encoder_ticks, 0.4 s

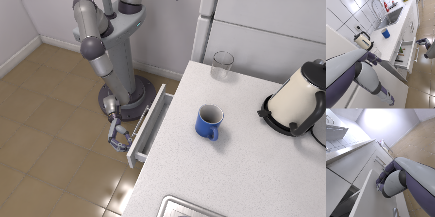R joints 39 69 91 4 -76 68, 569 -625 72, 98 -8 -17, -8 -100 0, 0, tips 16 46 133, 23 57 136, 5 58 136, -13 62 134. L joints -51 26 88 -31 49 32, 454 -92 508, 0 0 -100, -86 52 0, 106, tips 17 12 136, 28 -115 137, 6 -116 138, -18 -116 134. Camera 881 -903 917, -28 51 -81, 86 51 3
2486,2834,3083,2095,1187,2820,0,16,46,133,23,57,136,5,58,136,-13,62,134,1464,2343,3052,1692,2604,2411,106,17,12,136,28,-115,137,6,-116,138,-18,-116,134

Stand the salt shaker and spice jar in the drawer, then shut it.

2418,2887,2895,2176,1318,2767,1,18,50,132,22,54,135,5,58,136,-13,62,133,1465,2343,3052,1693,2604,2410,106,17,12,136,28,-115,137,6,-116,138,-18,-116,134
